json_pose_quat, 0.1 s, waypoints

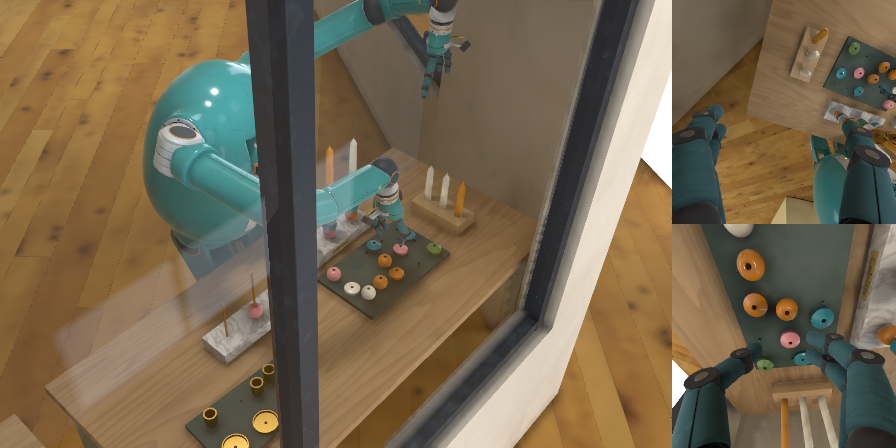R 481 16 126, 7 18 -98, -93 36 0, 48, tips 0 -33 146, 12 32 147, -12 32 147. L 445 367 394, 0 0 -100, 0 -100 0, 126, tips 0 75 145, 12 -74 147, -12 -74 147. Base. Camera 963 -1331 1432, -32 67 -67, 90 44 1
{"right": {"position": [0.481, 0.016, 0.126], "rotation": [0.078, -0.563, 0.821, 0.054], "gripper": 0.048, "thumb": [0.000, -0.033, 0.146], "index": [0.012, 0.032, 0.147], "middle": [-0.012, 0.032, 0.147]}, "left": {"position": [0.445, 0.367, 0.394], "rotation": [0.001, 1.000, 0.000, 0.000], "gripper": 0.126, "thumb": [0.000, 0.075, 0.145], "index": [0.012, -0.074, 0.147], "middle": [-0.012, -0.074, 0.147]}, "base": [0.000, 0.000, 0.000]}

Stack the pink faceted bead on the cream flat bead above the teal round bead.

{"right": {"position": [0.491, 0.065, 0.106], "rotation": [0.087, -0.546, 0.831, 0.056], "gripper": 0.049, "thumb": [0.000, -0.034, 0.146], "index": [0.012, 0.033, 0.147], "middle": [-0.012, 0.031, 0.147]}, "left": {"position": [0.446, 0.367, 0.393]}}
